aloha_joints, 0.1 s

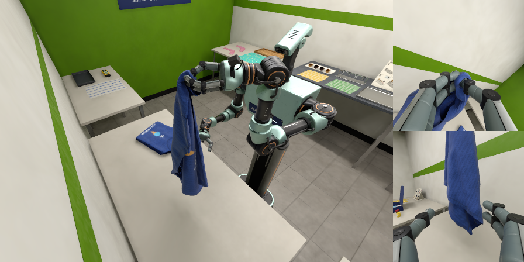R joints -18 13 120 93 -38 14, 487 -120 1138, 72 69 5, 69 -72 0, 90, tips 0 -54 146, 12 53 147, -12 53 147. L joints 79 -12 94 23 -89 118, 641 31 1665, 81 -58 -7, -46 -70 54, 0, tips 0 7 146, 12 -6 148, -12 -6 148. Torso joints 849. Base. Camera 912 438 1895, -44 -61 -67, -81 59 0
[1.387, -0.215, 1.645, 0.409, -1.555, 2.064, 0.00, 0.000, 0.007, 0.146, 0.012, -0.006, 0.148, -0.012, -0.006, 0.148, -0.315, 0.231, 2.096, 1.627, -0.656, 0.249, 0.71, 0.000, -0.054, 0.146, 0.012, 0.053, 0.147, -0.012, 0.053, 0.147, 0.849, 0.000, 0.000, 0.000]

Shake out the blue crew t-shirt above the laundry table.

[1.408, -0.240, 1.629, 0.345, -1.605, 2.170, 0.00, 0.000, -0.026, 0.125, 0.012, 0.020, 0.133, -0.012, 0.019, 0.133, -0.318, 0.236, 2.093, 1.658, -0.650, 0.224, 0.72, 0.000, -0.055, 0.146, 0.012, 0.054, 0.147, -0.012, 0.053, 0.147, 0.850, 0.000, 0.000, 0.000]
